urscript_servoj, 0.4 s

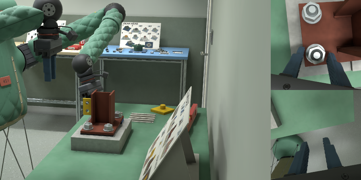R joints 125 71 -99 103 -73 111 26, 658 -520 335, 0 0 -100, 14 -99 0, 28. L joints 119 20 -113 121 -96 65 92, 642 -89 99, 37 -7 -93, -17 -99 0, 44. Torso joints 551. Camera 1267 -1611 602, -28 93 -24, 96 29 2
servoj([2.1865, 1.2411, -1.7217, 1.7912, -1.2791, 1.9415, 0.4464]) # right
rq_move(190) # right
servoj([2.0775, 0.3478, -1.9647, 2.1071, -1.6727, 1.1418, 1.6037]) # left
rq_move(154) # left
set_torso([0.551])

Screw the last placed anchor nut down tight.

servoj([2.1863, 1.2416, -1.7217, 1.7911, -1.2794, 1.9413, 0.4456]) # right
servoj([2.0758, 0.3451, -1.9649, 2.1050, -1.6727, 1.1424, 1.6034]) # left
rq_move(163) # left
